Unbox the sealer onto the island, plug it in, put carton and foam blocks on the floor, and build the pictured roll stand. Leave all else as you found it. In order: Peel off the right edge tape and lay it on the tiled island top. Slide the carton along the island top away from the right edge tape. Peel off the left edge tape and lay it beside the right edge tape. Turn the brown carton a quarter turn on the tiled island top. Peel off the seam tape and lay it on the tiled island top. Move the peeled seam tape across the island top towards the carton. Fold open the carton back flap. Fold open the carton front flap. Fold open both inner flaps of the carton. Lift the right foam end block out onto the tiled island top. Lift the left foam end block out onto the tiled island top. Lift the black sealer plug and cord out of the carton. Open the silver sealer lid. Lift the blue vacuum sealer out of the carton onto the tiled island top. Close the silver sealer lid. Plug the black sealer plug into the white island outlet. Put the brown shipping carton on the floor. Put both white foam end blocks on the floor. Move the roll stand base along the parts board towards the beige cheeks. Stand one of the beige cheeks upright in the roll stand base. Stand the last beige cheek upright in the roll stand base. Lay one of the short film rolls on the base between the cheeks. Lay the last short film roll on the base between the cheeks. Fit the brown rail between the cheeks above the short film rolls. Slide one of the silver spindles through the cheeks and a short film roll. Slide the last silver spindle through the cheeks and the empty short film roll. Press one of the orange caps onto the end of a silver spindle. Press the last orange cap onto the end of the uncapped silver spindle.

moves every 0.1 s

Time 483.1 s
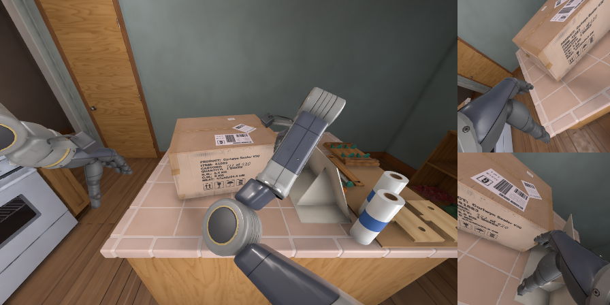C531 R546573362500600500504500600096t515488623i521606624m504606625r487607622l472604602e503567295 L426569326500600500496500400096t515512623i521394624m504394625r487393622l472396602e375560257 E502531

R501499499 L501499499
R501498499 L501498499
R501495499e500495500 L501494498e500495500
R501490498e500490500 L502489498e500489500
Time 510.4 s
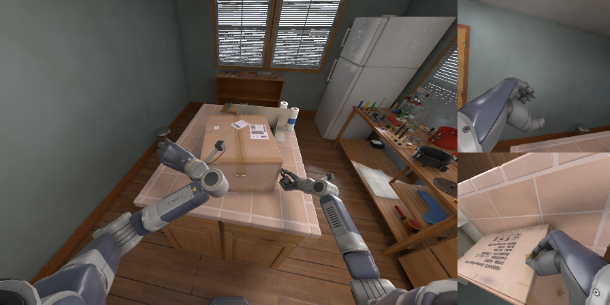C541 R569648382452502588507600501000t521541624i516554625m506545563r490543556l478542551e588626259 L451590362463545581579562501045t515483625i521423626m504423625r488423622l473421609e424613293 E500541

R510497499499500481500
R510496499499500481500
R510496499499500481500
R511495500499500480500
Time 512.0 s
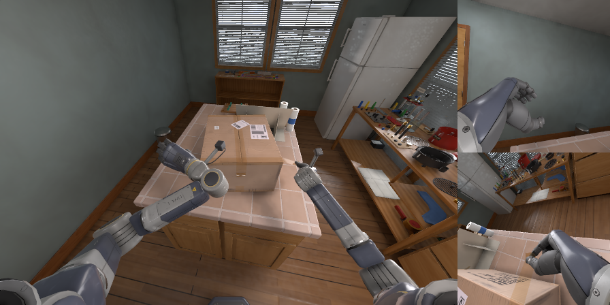C541 R584634382480543588593538502000t521543623i516555625m506545563r490543555l478542551e596619266 L451591362463545581579562501045t515483625i521423626m504423625r488423622l473421609e424613293 E500541

R505487499500501481500e502494508
R504487499501501481500e502494509
R503487499501501481500
R502487499501501481500
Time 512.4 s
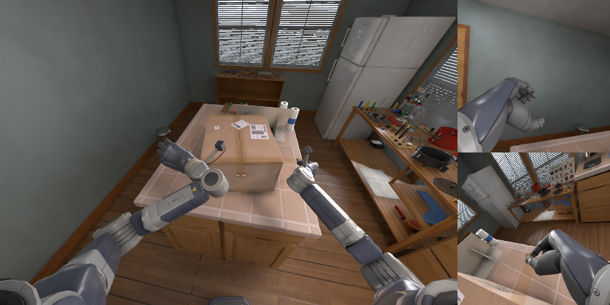C541 R585629382491546588599514503000t521543623i516555625m506545563r490543555l478542551e597617269 L451591362463545581579562501045t515483625i521423626m504423625r488423622l473421609e424613293 E500541

R501486499501502481500
R500487499501502481500e502492511
R500487499501501480500
R499487499501501481500
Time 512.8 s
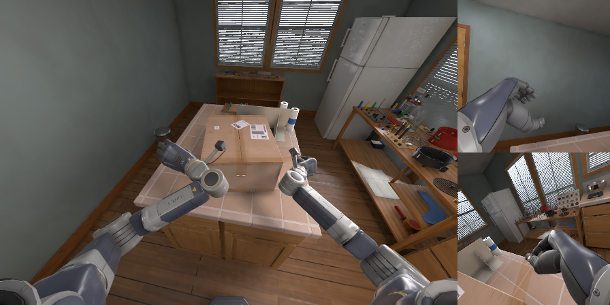C541 R584623382505545589598483503000t526548621i517553624m506545563r490543555l478542551e598615272 L451591362463545581579562501045t515483625i521423626m504423625r488423622l473421609e425613293 E500541

R503487500502502481500t499540468i512455463
R503487500502502481500
R502487499502502481500e502491511
R501487499502502481500
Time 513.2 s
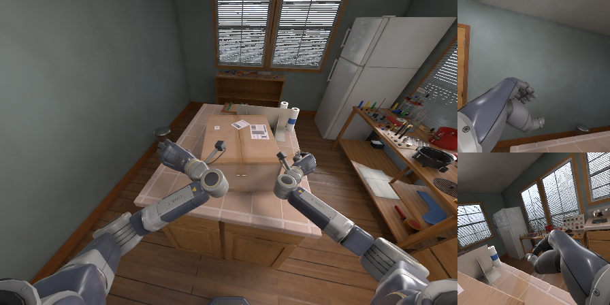C541 R582619382515541590591459503000t526548621i517552624m506545563r490543556l478542551e598612275 L451591362463545581579562501045t515483625i521423626m504423625r488423622l473421609e425613293 E500541

R499485500502502481500
R496484499503502481500
R491480499503501483500
R486475499504500486500e498490516
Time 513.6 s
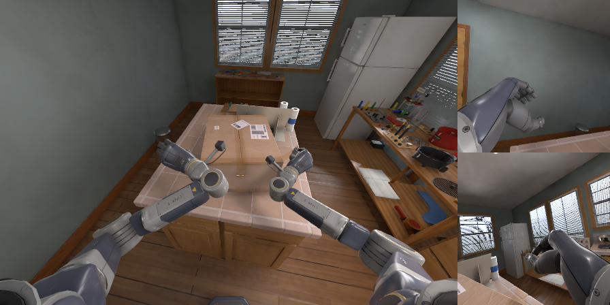C541 R578613382525534591577437503000t526549621i517552624m506545563r490543556l478542551e598610279 L451591362463545581579562501045t515483625i521423626m504423625r488423622l473421609e424613293 E500541

R484470499504500491500e498489516
R484466499504500496500e497490514
R484464498504499499500t498537471e496491513
R484464498503499500500e496491513
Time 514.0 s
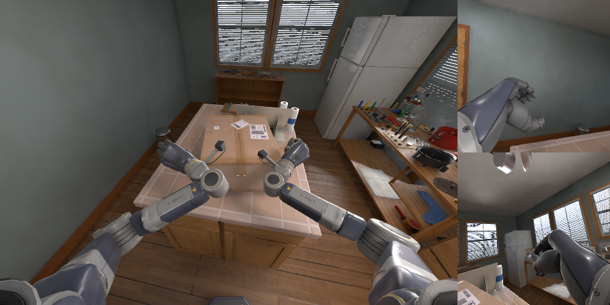C541 R568599382525529593572430503000t527551620i517552623m506545563r490543555l478542551e597605284 L451591361463545581579562501045t515483625i521423626m504423625r488423622l473421609e424613293 E500541

R486464498503500500500e496490514
R486464498504499500500e495489515
R485464498504499500500e494489515
R486464498504499500500e492488516
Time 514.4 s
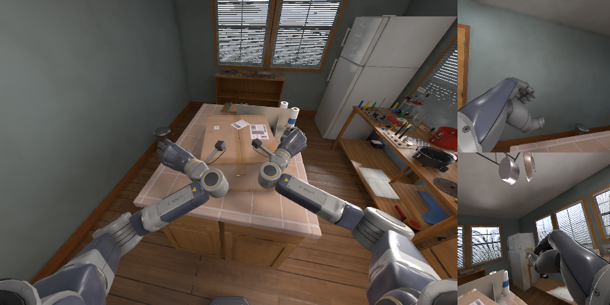C541 R560585382522526594572430503000t527551620i517552623m506545563r490543555l478542551e595601290 L451591361463545581579562501045t515483625i521423626m504423625r488423622l473421609e424613293 E500541

R486464498504499500500e492487516
R485464498504499500500e491486517
R486463498
R487463498503500501500
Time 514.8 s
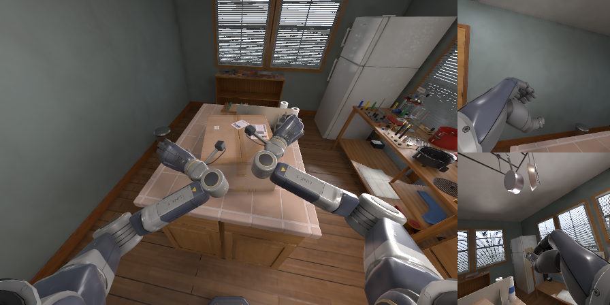C541 R553570382520524595571430503000t527551620i517552623m506545563r490543555l478542551e592596296 L451591361463545581579562501045t515483625i521423626m504423625r488423622l473421609e424613293 E500541

R488462497504500501500
R489462497504499500500e491482515
R489462498e491479515
R490461498e489480515
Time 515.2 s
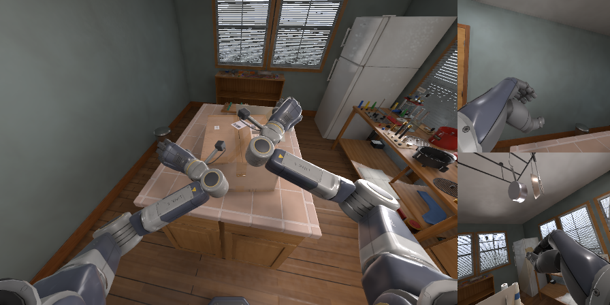C541 R547556382518522596571430503000t527552620i517551623m506545563r490543555l478542551e588589303 L451591361463545581579562501045t515483625i521423626m504423625r488423622l473421609e424613293 E500541

R491461497503500501500e488480514
R491462497
R491462497503500500500
R491463497
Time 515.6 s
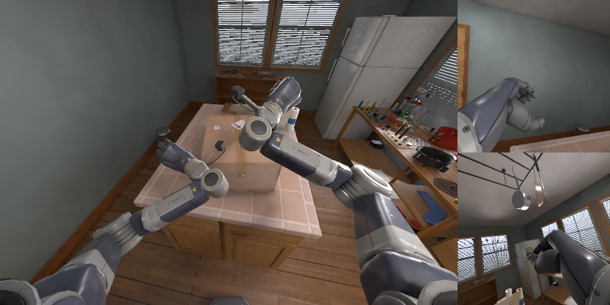C541 R541541381517521596571430503000t527552620i517551623m506545563r490543555l478542551e583581308 L451591361463545581579562501045t515483625i521423626m504423625r488423622l473421609e425613293 E500541

R493467497e490482509
R496474497e491484507
R501482497503501501500i511458466e497491503
hold
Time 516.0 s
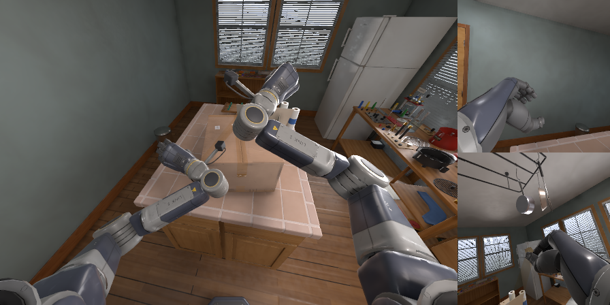C541 R538534381515521597571430504000t528550620i517548622m506545562r490543555l478542551e580575310 L452591361464545581579561501045t515483625i521423626m504423625r488423622l473421609e426613292 E500541

hold
Rt496538470
R510492496
hold
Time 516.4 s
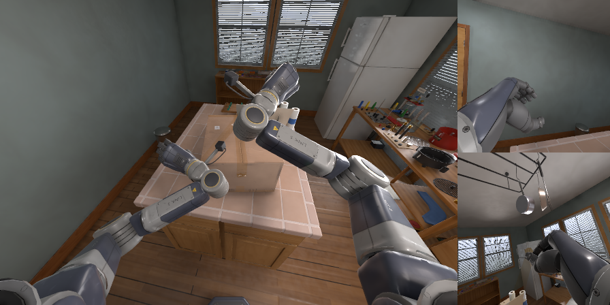C541 R538534381515521597571430504000t528550621i517548622m506545562r490543555l478542551e580575311 L452591361464545581579562501045t515483625i521423626m504423625r488423622l473421609e425613292 E500541

hold
L514502499e513505501
L528505501e526508503
L540508503e536508504
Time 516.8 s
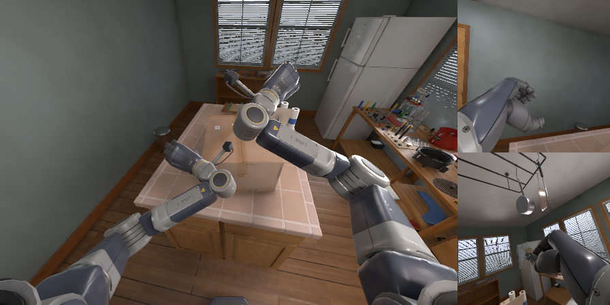C541 R538534381515521597571430504000t528550621i517548622m506545562r490543555l478542551e580575311 L457592362464545581579561501045t515483625i521423626m504423625r488423622l473421609e431614293 E500541

L548510504e543506504
L551510504e546504503
L550510504e545501501
L545512507e541499499
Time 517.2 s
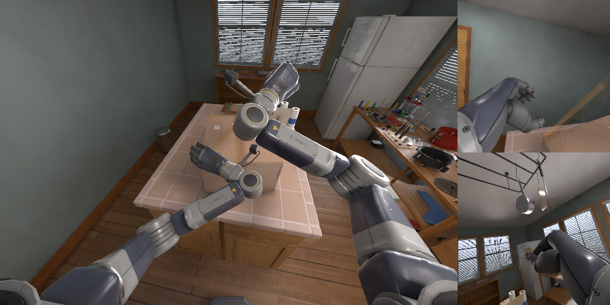C541 R538534381515521597571430504000t528550621i517548622m506545562r490543555l478542551e580575310 L480598365463545581579562501045t515483625i521423626m504423625r488423622l473421609e451616294 E500541

L536513511e535499496
L517513517e523502493
L499513521e510504493
L491513522e501502497
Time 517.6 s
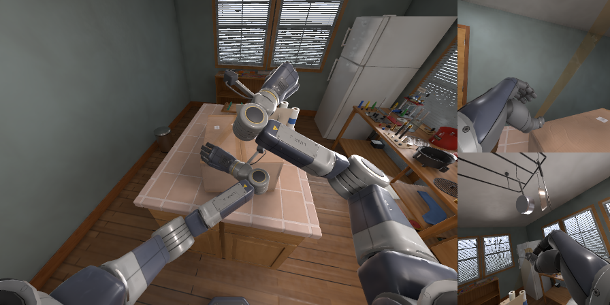C541 R537534381515521597571430504000t528550621i518547622m506545562r490543555l478542551e579575311 L484604374463545581579562501045t515483625i521423626m504423625r488423622l473421609e461617291 E500541

L490512521
L492509517
L496506512
L499503505
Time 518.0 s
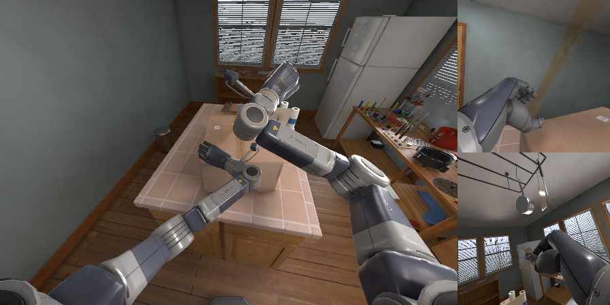C541 R538534381515521597571430504000t528550621i518548622m506545562r490543555l478542551e580575310 L481609382463545581579561501045t515483625i521423626m504423625r488423622l473421609e461616292 E500541

hold
hold
Lt500495500i500505500m500504500r500504500l500503500
Lt500494500i500506500m500505500r500505500l500504500
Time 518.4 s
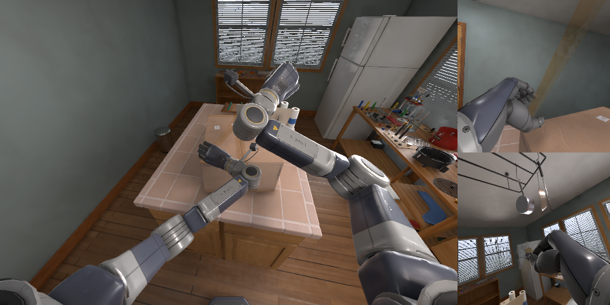C541 R538534381515521597571430504000t528550621i518547622m506545562r490543555l478542551e580575311 L481609382464545581579561501040t515480625i521426626m504425625r488425622l473423609e461616292 E500541

Lt500494500i500506500m500505500r500505500l500504500
Lt500494500i500506500m500505500r500505500l500504500
Lt500495500i500506500m500505500r500505500l500504500
Lt500495500i500506500m500505500r500505500l500504500
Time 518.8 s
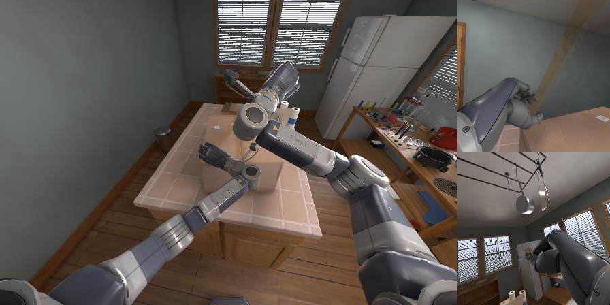C541 R538534381515521597571430504000t528550621i518547622m506545562r490543555l478542551e580575311 L481609382464545581579561501027t515474625i521433626m504431625r488431622l472427609e461616292 E500541

Lt500495500i500506500m500505500r500505500l500504500
Lt500495500i500506500m500505500r500505500l500505500
Lt500495500i500506500m500505500r500505500l500505500
Lt500494500i500506500m500505500r500505500l500506500
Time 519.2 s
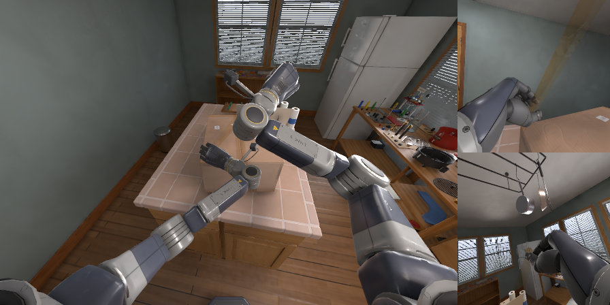C541 R538534381515521597571430504000t528550621i518547622m506545562r490543555l478542551e580575311 L481609382464545581579561501013t515468625i521441626m504438625r488438622l472434609e461616292 E500541

Lt500497500i500507500m500505500r500505500l500506500
L502498498t500500499i500507500m500505500r500505500l500506500
Li500502499m500505500r500505500l500506500
Li500500499m500505500r500505500l500506500
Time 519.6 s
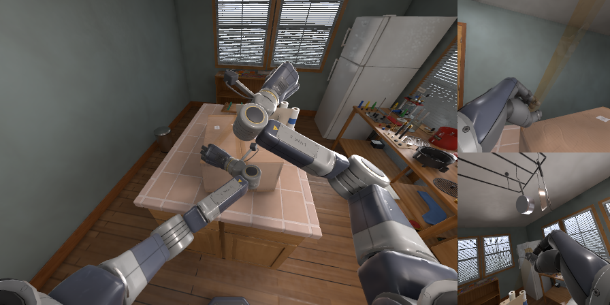C541 R538534381515521597571430504000t528550621i518547622m506545562r490543555l478542551e580575311 L481609382463545581579561501008t515468625i521445627m504444626r488443622l472441610e461616292 E500541

Li500500499m500506500r500506500l500506500
Lt502478493i499515494m500504497r500508500l500508500
Lt505459480i498526488m501508494
Lt507449465i496533481m501512491r501509496
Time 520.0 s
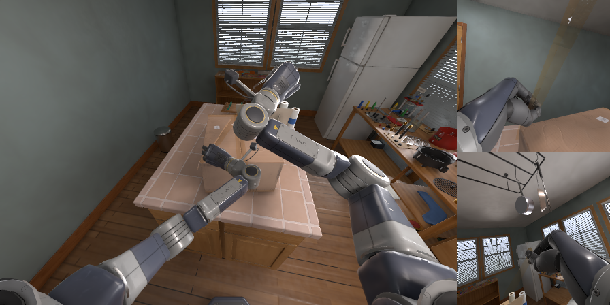C541 R538533381516520597571430503000t531555618i519540619m506545562r490543555l478542551e580575311 L481608382463545582579562502000t518461622i521452625m505450623r487450623l472450610e461616293 E500541

Ri509466470 Lt505456470m500510494r502512494
Rt493534472i508470473
Lt504458471
Ri507474477
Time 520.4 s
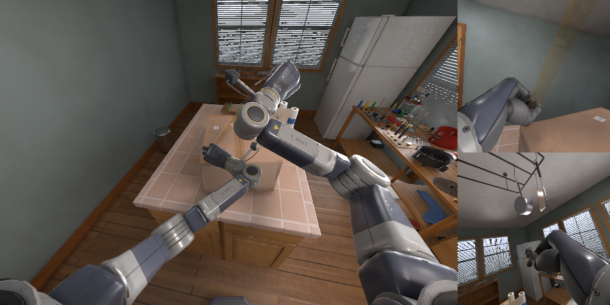C541 R538533381516520597571430503000t534556617i521531614m506545562r490543555l478542551e579575311 L481608383464545582579562501000t518460622i521451625m502451622r485452622l472451610e460616294 E500541

hold
Rt491527477i503486487
Rt489523482i503486486 Lt503458471m503509495r504510494
Ri504485485
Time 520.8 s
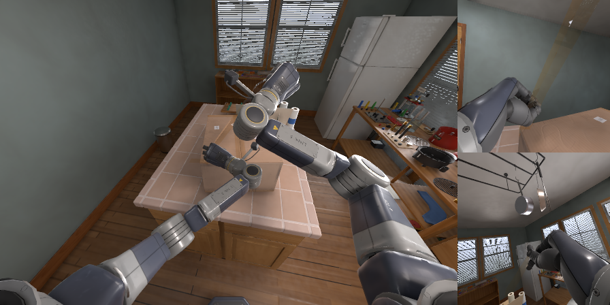C541 R538534381516520597571430503000t535564612i521526611m506545562r490543555l478542551e579575311 L482607382464545582579562501000t518460622i521451625m503451622r486452622l472451610e461616293 E500541

hold
hold
Lt502458472r504511494
hold
hold
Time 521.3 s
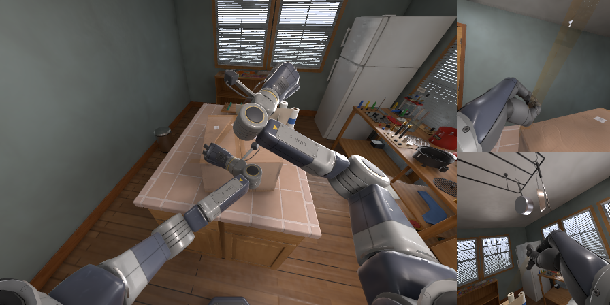C541 R538534381516520597571430503000t536564612i521526612m506545562r490543555l478542551e579575311 L482607382464545582578562501000t518460622i521451625m506451622r486452622l472451610e461616294 E500541

hold
R493494498 L487503499500500494500t501459472r504512493
R480494497 L478502498500500487500
R467494497502501502500e471492510 L470502498500500481500
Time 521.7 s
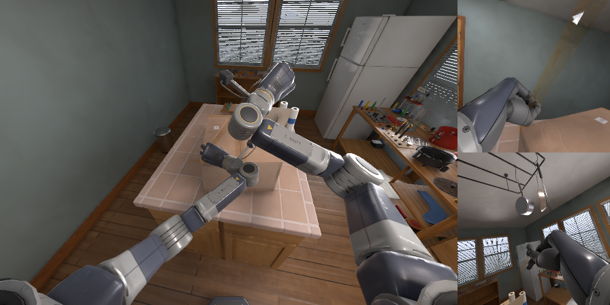C541 R533533381516520597571430502000t537565611i521527612m506545562r490543555l478542551e574574313 L478607382468548582584555501000t518460622i521451625m506451622r485453622l472451610e458617293 E500541

R459495498t486521484e465491510 L464501498500500478500r505513492
R456498498501501502500t486520485i504483483e459492509 L462501498500500476500
R455502498500500502500t486518487e459495506 L462505498501500476500
R457504498501500503500e460497503 L465506498502500478500r501509494
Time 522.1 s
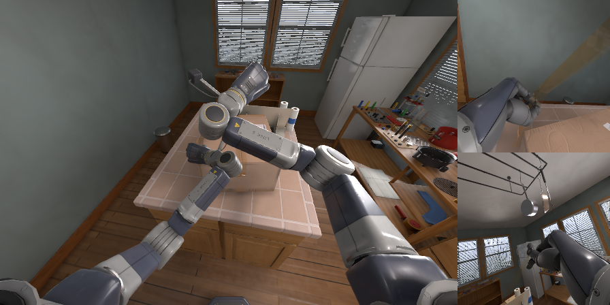C541 R515534381517520597573431502000t537567610i521528613m506545562r490543555l478542551e558571317 L464608382485557581597524502000t517460622i521451625m506451622r490452621l472451610e452621289 E500541

R460507498501500503500e461500500 L467507498502501479500
R461509498500500503500e460500498 L468509498502501480500t501459473r500508495
R461510498500500504500e460499496 L468509497502501480500
R462513498e461500494 L469512497503501479500
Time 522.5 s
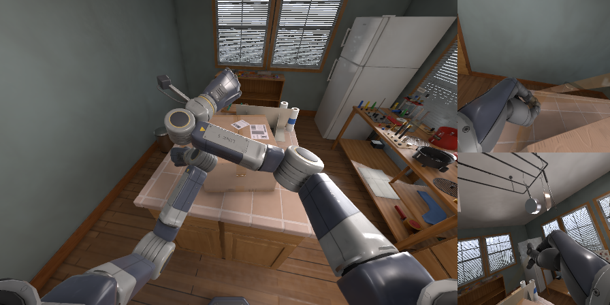C541 R497538381516520597576435501000t537567609i521528613m506545562r490543555l478542551e541570316 L450613382502559581600493502000t517460622i521451625m506450623r490451621l472451610e446625284 E500541

R463516498500500503500 L470514498503501479500
R464517499500500503500 L471516498503501478500
R467516499500500503500 L473515498503501479500
R476509499 L479507498503501485500
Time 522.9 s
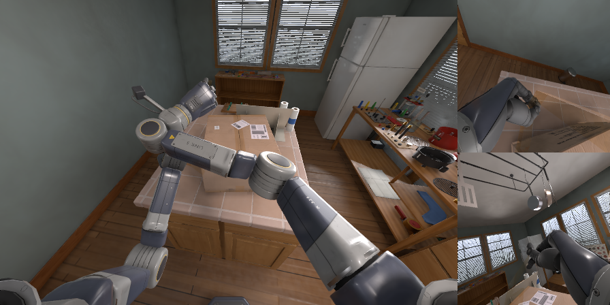C541 R480546380515520597578437501000t538567609i521528613m506545562r490543555l478542551e524572311 L439619382520555581593463503000t517459621i521450625m506450623r490452620l472451610e443628279 E500541

R486501499 L486499498503501492500t501461475i496532481m499511494r500507496
R493496499 L491495498503501496500
R495494500 L493494498503501497500
R494494500 L492493498503502497500
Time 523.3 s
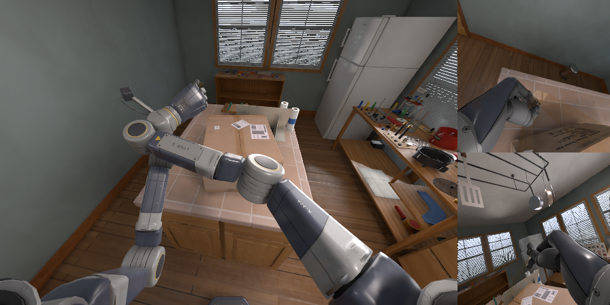C541 R475546380515520597578438501000t538567609i521528613m506545562r490543555l478542551e518570308 L434619382523553581590456503000t517459621i521450626m504451623r489453620l472451610e442628279 E500541

R493494500 L491493498503502497500
R492494499 L491493498503501496500
R492494499 L491493498
R493494500 L492492498503502497500
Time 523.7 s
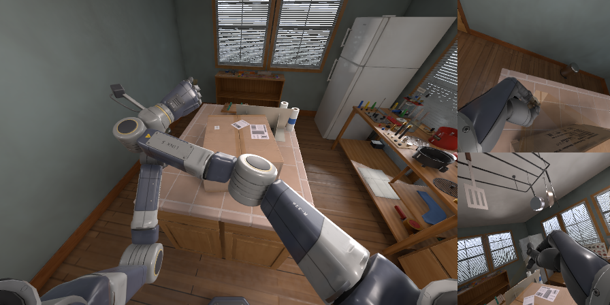C541 R470544380515521597578438501000t537567609i521528613m506545562r490543555l478542551e513568305 L429616382525552581588453504000t517459621i521450626m504451622r489453620l472451610e441627280 E500541

R495494500 L493493499503502497500
R498496500 L496495499
Lt500462476i496533480
hold
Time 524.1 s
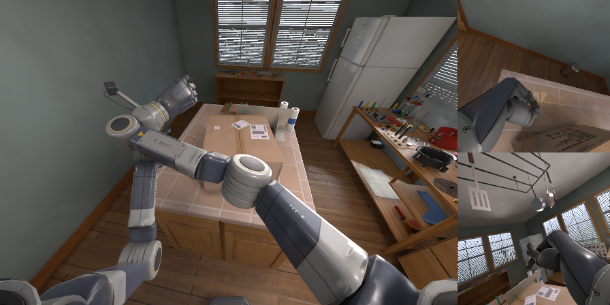C541 R467543380515520597578438501000t537567609i521528613m506545562r490543555l478542551e510566303 L427615382526552581587451503000t517459621i521450626m504451622r489453620l472451610e440626281 E500541

hold
R511505500500500503500
R519512500499501506500
R527518501497502508500i505481482
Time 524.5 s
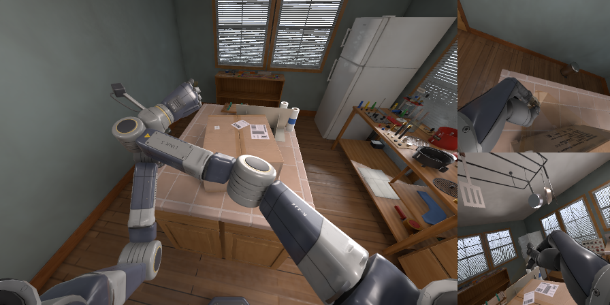C541 R472546380515522596582442501000t537568609i521528613m506545562r490543555l478542551e513569305 L427615382526552581587451504000t517459621i521450626m504451622r489453619l472451610e440626281 E500541

R532522502497502509500e525515512
R534524502497502510500e527514512
R534524501497502510500e526517509 Lt499462477i496534479m502511493r500505497
R533525501497502511500 L501498498
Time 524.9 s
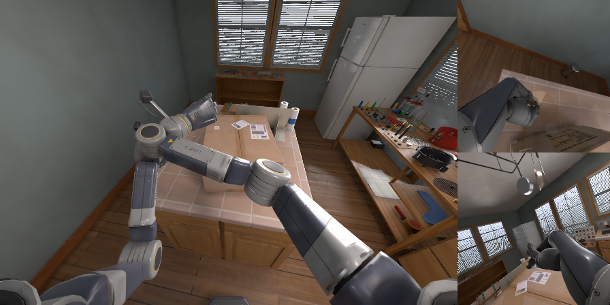C541 R484558380513529595589454502000t538568609i521529613m506545562r490543555l478542551e524576310 L427615382525552581587451504000t516458621i521450626m503451622r488454619l472451610e440626281 E500541

R532526501496502512500
R528529500496502513500
R525531501496503515500
R521533501496502517500
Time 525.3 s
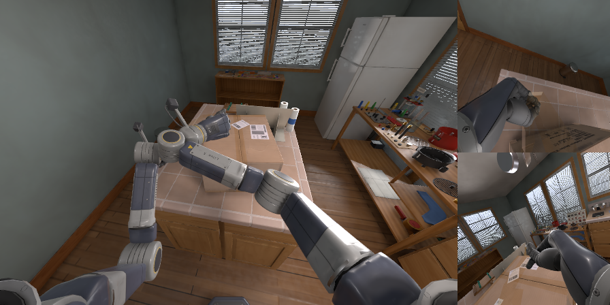C541 R493571381509536593595470502000t538567609i521528613m506545562r490543555l478542551e532586310 L427614382526551582587451503000t516458621i521450626m502451622r488454619l472451610e440626281 E500541

R518535501496502518500e508527492 Lm503512493r502506497
R517536501496502519500e504533486
R515535500496501519500e501534483
R512532500496501519500e498531481 Lr501505497
